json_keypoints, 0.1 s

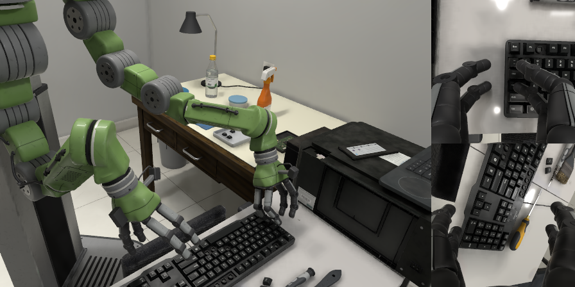R 406 -343 868, 43 -2 -90, 84 -34 41, 126, tips 18 -74 147, 18 74 147, -18 74 147, -18 -74 147. L 672 -141 794, 31 -34 -89, -73 -68 1, 34, tips 18 25 146, 18 -25 146, -18 -25 147, -18 24 146. Camera 531 -804 1381, -5 86 -50, 100 8 4
{"right": {"points": [354.3, -340.5, 975.6, 344.8, -318.1, 837.2, 468.1, -367.9, 897.8], "thumb": [18.4, -73.9, 146.7], "index": [18.4, 73.7, 146.7], "middle": [-18.4, 73.7, 146.7], "ring": [-18.4, -73.7, 146.7]}, "left": {"points": [634.4, -99.5, 900.3, 652.2, -159.1, 794.2, 691.3, -122.3, 793.7], "thumb": [18.4, 24.9, 146.5], "index": [18.4, -24.8, 146.4], "middle": [-18.4, -25.2, 146.8], "ring": [-18.4, 24.1, 145.9]}}

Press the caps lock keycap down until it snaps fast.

{"right": {"points": [355.6, -341.0, 975.1, 345.8, -318.5, 836.8, 469.2, -368.4, 897.1], "thumb": [18.4, -73.8, 146.7], "ring": [-18.4, -73.6, 146.7]}, "left": {"points": [633.4, -98.7, 906.1, 651.5, -157.6, 799.8, 690.4, -121.0, 799.5], "thumb": [18.4, 24.7, 146.4], "index": [18.4, -24.9, 146.3], "middle": [-18.4, -25.1, 146.9], "ring": [-18.4, 27.0, 148.2]}}
